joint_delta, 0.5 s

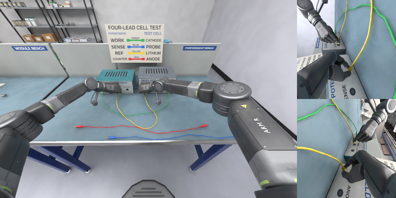R joints 92 13 -109 61 98 -18 -57, 686 28 52, 69 0 -73, 1 100 0, 2, tips 15 34 124, 16 57 125, 7 45 63, -10 43 55, -22 42 50. L joints 76 42 -78 67 110 -37 -97, 685 228 53, 70 2 -72, -3 100 0, 0, tips 15 -38 125, 19 -58 126, 6 -45 63, -10 -43 56, -22 -42 51. Torso joints 278. Base. Head 0 40. Camera 105 2 521, 73 0 -68, 0 -100 0

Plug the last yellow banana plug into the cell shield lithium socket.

R494499512489510493479498t502512496i502489496r500500500l501499501 L501492502489502496496500t502483494i500518493m500500500r499500500l501501500 B500500500
